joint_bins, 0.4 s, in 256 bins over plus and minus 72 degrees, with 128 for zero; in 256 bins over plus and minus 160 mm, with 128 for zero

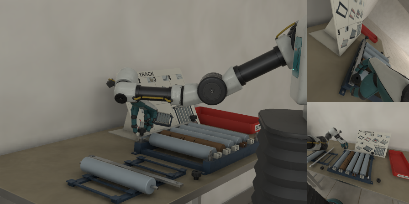R joints 52 5 37 -30 -107 117, 542 -379 93, 0 0 -100, -58 -82 0, 47, tips 15 15 124, 24 78 125, 7 77 125, -10 40 66, -22 40 59. Torso joints 430. Base. Camera 327 1306 532, 10 -98 -19, -99 -11 5

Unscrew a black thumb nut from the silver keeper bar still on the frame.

130 128 125 129 128 131 125 128 128 128 128 128 128 128 128 128 128 128 128 128 128 128 128 128 128 128
